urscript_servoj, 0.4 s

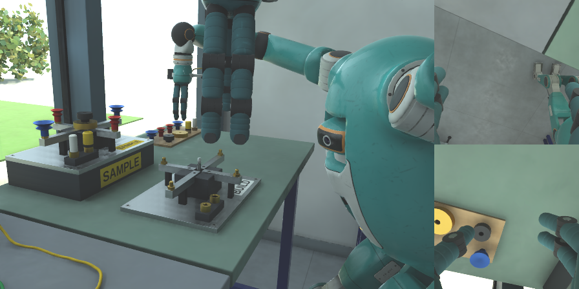R joints 111 82 -73 95 102 -93 -50, 535 -314 939, 1 1 -100, 0 100 1, 70, tips 0 -45 145, 12 43 147, -12 43 146. L joints 45 129 -9 94 127 -98 101, 392 465 1088, 0 0 -100, 0 -100 0, 126, tips 0 75 145, 12 -74 147, -12 -74 147. Torso joints 385. Base. Camera 390 826 1150, 3 -96 -26, -100 -4 3
servoj([1.9365, 1.4279, -1.2768, 1.6588, 1.7731, -1.6198, -0.8791]) # right
rq_move(113) # right
set_thumb([0.000, -0.045, 0.145]) # right
set_index([0.012, 0.043, 0.147]) # right
set_middle([-0.012, 0.043, 0.146]) # right
servoj([0.7910, 2.2543, -0.1501, 1.6483, 2.2240, -1.7059, 1.7624]) # left
rq_move(0) # left
set_thumb([0.000, 0.075, 0.145]) # left
set_index([0.012, -0.074, 0.147]) # left
set_middle([-0.012, -0.074, 0.147]) # left
set_torso([0.385])
set_base([0.000, 0.000, 0.0000])

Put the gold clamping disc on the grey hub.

servoj([1.8198, 1.5210, -1.2720, 1.4538, 1.7502, -1.5802, -1.3024]) # right
rq_move(112) # right
set_thumb([0.000, -0.044, 0.145]) # right
set_index([0.012, 0.043, 0.146]) # right
servoj([0.7802, 2.2493, -0.1491, 1.6532, 2.2196, -1.6995, 1.7648]) # left
set_torso([0.387])
set_base([0.000, 0.000, 0.0001])
